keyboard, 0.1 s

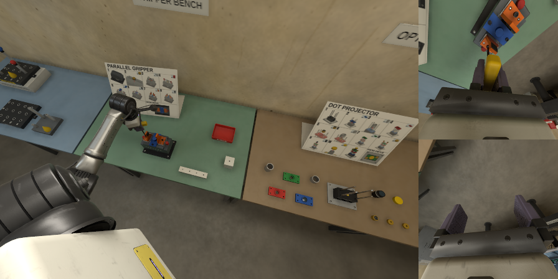R 469 533 -236, 0 100 0, 71 0 -71, 94. L -339 717 418, 0 100 0, 24 0 -97, 17. Base. Head 45 64. Camera 942, 0 90 44, 100 0 0

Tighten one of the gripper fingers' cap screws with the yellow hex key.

L> f2 x10
